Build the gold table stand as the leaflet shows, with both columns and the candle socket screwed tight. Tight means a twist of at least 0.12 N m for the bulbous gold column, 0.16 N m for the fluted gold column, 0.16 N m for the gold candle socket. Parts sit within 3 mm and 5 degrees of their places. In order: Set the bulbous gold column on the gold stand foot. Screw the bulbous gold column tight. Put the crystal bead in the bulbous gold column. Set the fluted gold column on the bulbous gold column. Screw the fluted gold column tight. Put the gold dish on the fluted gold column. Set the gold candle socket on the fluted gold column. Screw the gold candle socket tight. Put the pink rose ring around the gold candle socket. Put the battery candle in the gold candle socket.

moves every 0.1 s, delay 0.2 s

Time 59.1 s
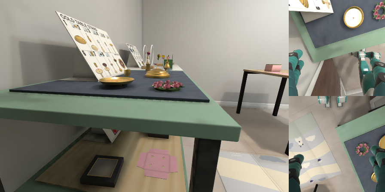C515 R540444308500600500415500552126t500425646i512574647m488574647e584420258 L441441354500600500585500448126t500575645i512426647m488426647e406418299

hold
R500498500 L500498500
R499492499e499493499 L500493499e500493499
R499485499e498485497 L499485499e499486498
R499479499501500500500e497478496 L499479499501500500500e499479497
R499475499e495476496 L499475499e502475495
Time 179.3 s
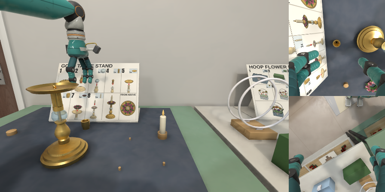C515 R607497257500600500415500552126t500425646i512574647m488574647e616445183 L440523383500600499491499400077t500552646i512457647m488459647e409467316

L499540497501448500500t500501500m500501500e497514499
L500538499500451500500t500496499i500507499m500507499e500515501
L500536500500458500500i500501500m500501500e503515502
L501530501500468500500e503513502
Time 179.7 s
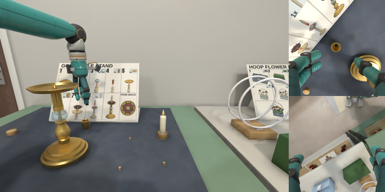C515 R607497257500600501415500552126t500425646i512574647m488574647e616445183 L440542383500600500569500428064t500544646i512462647m488462647e408473316

L500517502501480499500t500497500i500501500m500501500e502507500
L500514499500491500500i500499500m500499500
hold
L500503500
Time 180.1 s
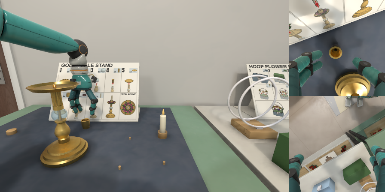C515 R607497257500600500415500552126t500425646i512574647m488574647e616445183 L440553383500600500592500461057t500539645i512464647m488464647e409478317

hold
hold
L500506500
L499513500i500501500m500501500
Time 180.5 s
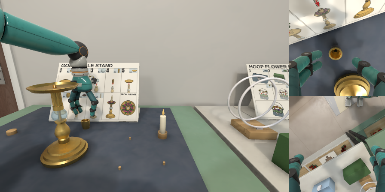C515 R607497257500600500415500552126t500425646i512574647m488574647e616445183 L440554383500600500592500462058t500538645i512464647m488463647e410479317

L499522500t500496500i500503500m500503500
L500525500t500497500i500502500m500502500
L500520500t500496500i500504500m500503500
L500512500t500497500m500503500
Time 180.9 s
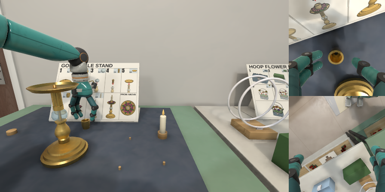C515 R607497257500600500415500552126t500425646i512574647m488574647e616445183 L440561383500600500592500462055t500537645i512465647m488465647e410481317

L500505500t500490500i500510500m500511500
L500502500500501500500t500494499i500505499m500504499
Lt500498500i500503500m500502500
L499500500500500500500t500493500i500508500m500507500
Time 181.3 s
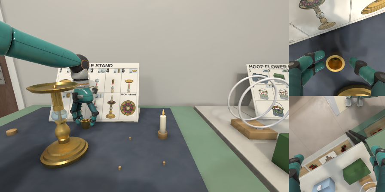C515 R607497257500600500415500552126t500425646i512574647m488574647e616445183 L440565383500600500592500462042t500530645i512471647m488471647e412485317

L499499500t500497500i500502500m500502500
Lt500488497i500509498m500509498
Lt500496500i500505500m500505500
Lt500497501
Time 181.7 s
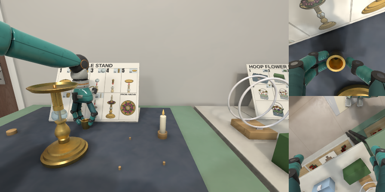C515 R607497257500600500415500552126t500425646i512574647m488574647e616445183 L439565383500600500592500461032t500525645i512476647m488475646e412485317

Lt500497499i500503499m500502499
Lt500487495i500509496m500508497
L500502500t500480491i500515494m500514495
L500502500t500480491m500514495
Lt500480492i500516495m500515495
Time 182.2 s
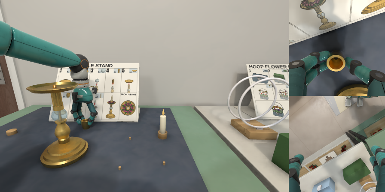C515 R607497257500600500415500552126t500425646i512574647m488574647e616445183 L439565383500600500592500461025t500521645i512479646m488478646e412485317

hold
hold
L500496500
L500489500
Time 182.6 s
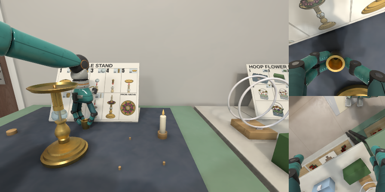C515 R607497257500600500415500552126t500425646i512574647m488574647e616445183 L439565383500600500592500461024t500520644i512479646m488479645e412485317

L500478500
L500469500
L500463500
L500462499
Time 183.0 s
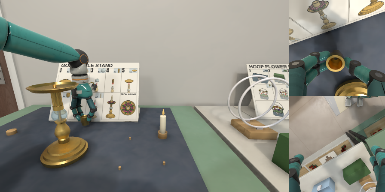C515 R607497257500600500415500552126t500425646i512574647m488574647e616445183 L439559383500600500592500461024t500520644i512479646m488479646e410482317

L500461500500499500500e496479498
L500461501
L501457501500497500500
L502454499500494500500
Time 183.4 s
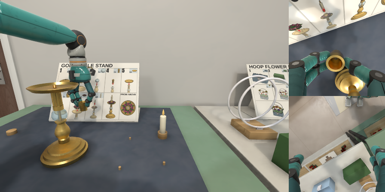C515 R607497257500600500415500552126t500425646i512574647m488574647e616445183 L439543383500600501592500462024t500520644i512479646m488479646e408475316

L502451495500491500500
L503453488499488500500
L502460474499487500500
L500467461500486500500
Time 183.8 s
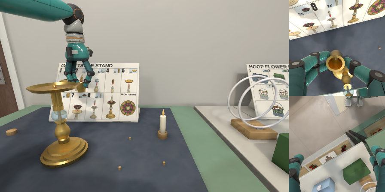C515 R607497257500600500415500552126t500425646i512574647m488574647e616445183 L440523382500600501596500472024t500520644i512479646m488479646e407466315

L498472450500486500500
L499475444499486500500
L501478442499485500500
L501482445499486499500
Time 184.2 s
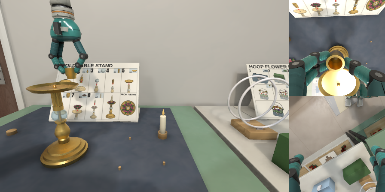C515 R607497257500600500415500552126t500425646i512574647m488574647e616445183 L440509364500600501600500492024t500520644i512479646m488479646e395458307

L501492455499487499500
L501501468499489500500
L501510482499492500500
L500514493499496499500
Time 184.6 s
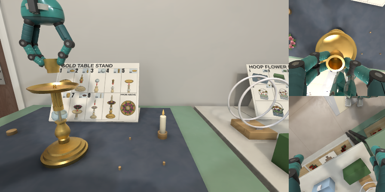C515 R607497257500600500415500552126t500425646i512574647m488574647e616445183 L440503345500600501600500510024t500520644i512479646m488479646e384453296

L499513498499498500500
L500507500
L501503500
L500501500
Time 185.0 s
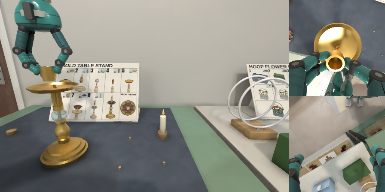C515 R607497257500600500415500552126t500425646i512574647m488574647e616445183 L440508340500600500598500518024t500520644i512479646m488479646e382453293

hold
hold
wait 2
L501498501
hold
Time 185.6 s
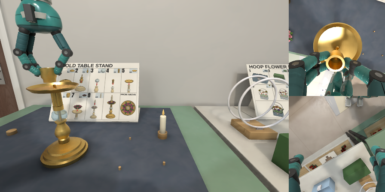C515 R607497257500600500415500552126t500425646i512574647m488574647e616445183 L440508340500600500598500518024t500520644i512479646m488479646e382453293

hold
hold
L500501502
L500502505
L500503507500500501500
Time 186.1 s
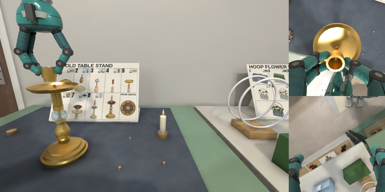C515 R607497257500600500415500552126t500425646i512574647m488574647e616445183 L441508340500600500598500518024t500520644i512479646m488479646e382453294

L500505508500500502500
L500506506
L500506503i500517494
L500504501
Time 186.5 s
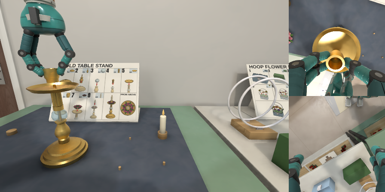C515 R607497257500600500415500552126t500425646i512574647m488574647e616445183 L441509343498600500598502518024t500520644i512479646m488479646e383454296

L500503500500504500500
L500502499500524500500e500497498
L500502499500546500500e499497498
L500501500501556500500e498498497
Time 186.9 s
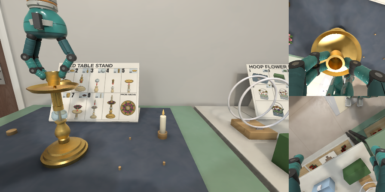C515 R607497257500600500415500552126t500425646i512574647m488574647e616445183 L441511344498600500599502516024t500520644i512479646m488479646e384454296

L499502500501558500500
L499502500500558500500
L499502500500558500500
L499502501500558500500
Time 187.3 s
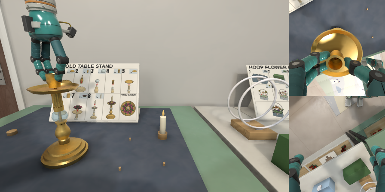C515 R607497257500600500415500552126t500425646i512574647m488574647e616445183 L441513343499600502583502444024t500520644i512479646m488479646e383454295

L499501501500558500500
L499501501500558500500
L499502502500558500500
L499502502500558500500
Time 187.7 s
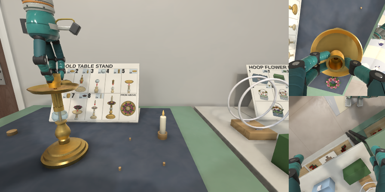C515 R607498257500600500415500552126t500425646i512574647m488574647e616445183 L440513343501600502512502401023t500520644i512479646m488479646e382454294

L499501502500558500500
L499501502500558500500
L500502502500558500500e501498500
L500502502500558500500
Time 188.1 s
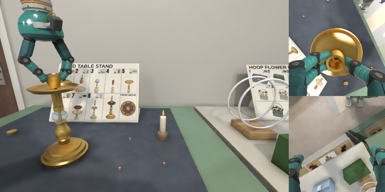C515 R607498257500600500415500552126t500425646i512574647m488574647e616445183 L440513343502600501432502426023t500520644i512479646m488479646e382455294

L500502502500558500500
L500502503500559500500
L501502503500559500500
L501502502500559500500
